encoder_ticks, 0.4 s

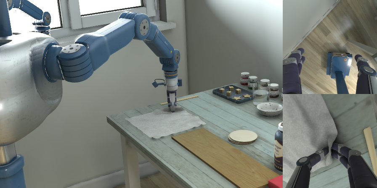R joints 106 17 56 -5 -48 -30, 652 -374 17, 1 0 -100, 95 31 1, 5, tips 0 -11 145, 12 10 147, -12 10 147. L joints 127 0 66 0 -60 90, 659 225 187, 0 0 -100, 0 -100 0, 126, tips 0 75 145, 12 -74 147, -12 -74 147. Torso joints 687. Camera -1117 -874 759, 88 32 -34, 31 -95 -8
3257,2237,2689,1988,1506,1702,5,0,-11,145,12,10,147,-12,10,147,3497,2048,2803,2047,1365,3073,126,0,75,145,12,-74,147,-12,-74,147,687

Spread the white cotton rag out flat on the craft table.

3256,2238,2692,1989,1511,1698,0,0,-5,145,12,2,146,-12,1,146,3494,2047,2797,2047,1362,3074,126,0,75,145,12,-74,147,-12,-74,147,687
